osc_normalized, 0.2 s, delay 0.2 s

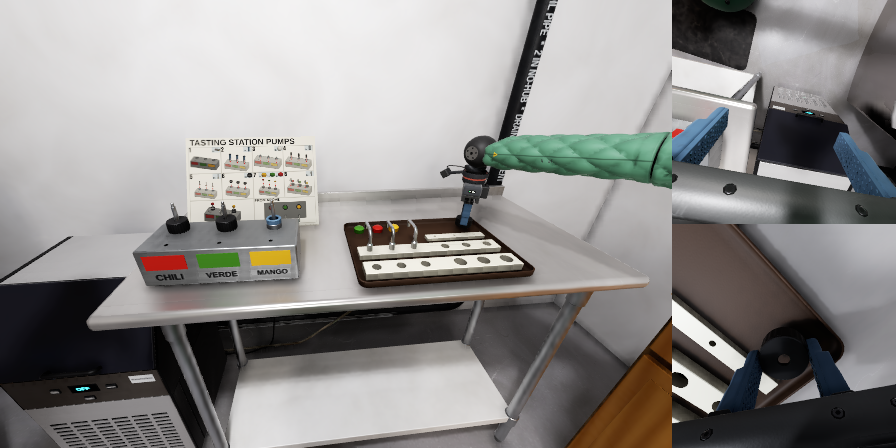R 858 -498 973, 0 0 -100, 85 -52 0, 46. L 485 514 1201, 0 0 -100, 0 100 0, 110. Base. Head -6 27. Camera 151 -9 1343, 88 -9 -46, -10 -99 0

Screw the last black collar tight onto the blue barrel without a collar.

[-0.032, 0.177, 0.089, -0.001, -0.001, 0.178, 0.34, 0.000, 0.000, 0.000, 0.000, 0.000, 0.000, -1.00, 0.000, 0.000, 0.000, 0.000, 0.000]
